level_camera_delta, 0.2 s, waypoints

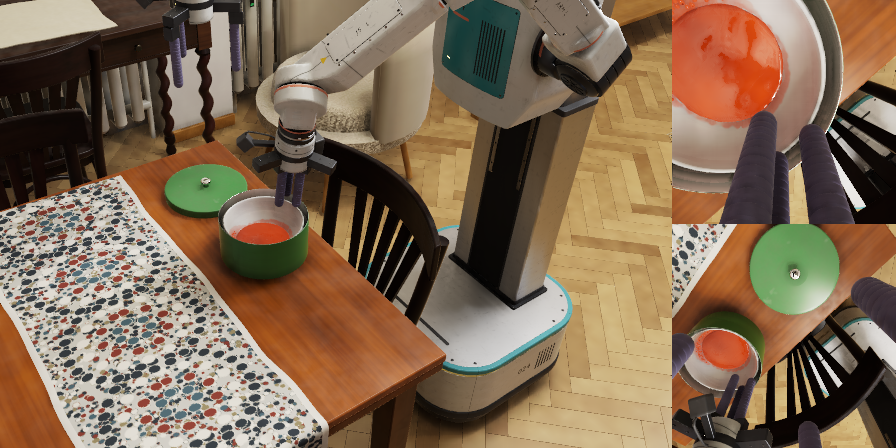R -222 633 1226, 0 100 0, -59 0 81, 116. L -56 838 1111, -10 99 13, -11 -14 98, 20. Camera 937, 3 63 78, 100 -4 0

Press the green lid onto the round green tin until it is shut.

R501500500500500500500 L499493500500500500500
